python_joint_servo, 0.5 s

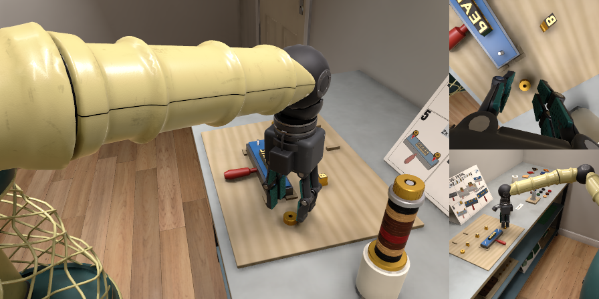R joints 110 35 60 89 108 73 -5, 836 -180 57, 0 0 -100, 78 -62 0, 46. Torso joints 581. Camera 747 -606 468, -4 82 -57, 100 -1 -8
arm.servo_j([1.927, 0.607, 1.048, 1.545, 1.883, 1.281, -0.088])
arm.gripper.move(0.046)
torso.move(0.581)

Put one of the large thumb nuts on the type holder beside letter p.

arm.servo_j([1.908, 0.614, 1.049, 1.543, 1.869, 1.272, -0.198])
